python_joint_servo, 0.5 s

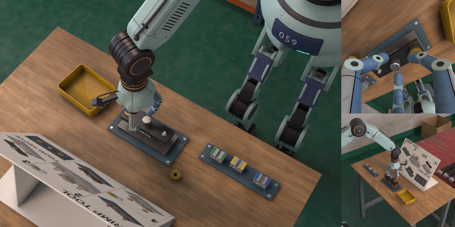R joints 22 44 85 5 45 130, 519 -213 104, 0 1 -100, -91 -42 -1, 40, tips 0 -28 147, 24 14 146, -24 15 146. Torso joints 280. Base. Camera 996 180 1191, -42 -26 -87, -54 84 1
arm.servo_j([0.380, 0.761, 1.477, 0.083, 0.783, 2.273])
arm.gripper.move(0.040)
arm.move_thumb(0.000, -0.028, 0.147)
arm.move_index(0.024, 0.014, 0.146)
arm.move_middle(-0.024, 0.015, 0.146)
torso.move(0.280)
base.move(0.000, 0.000, 0.000)

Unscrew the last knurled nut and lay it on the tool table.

arm.servo_j([0.441, 0.815, 1.462, 0.091, 0.747, 2.744])
arm.move_thumb(0.000, -0.028, 0.146)
arm.move_middle(-0.025, 0.014, 0.146)
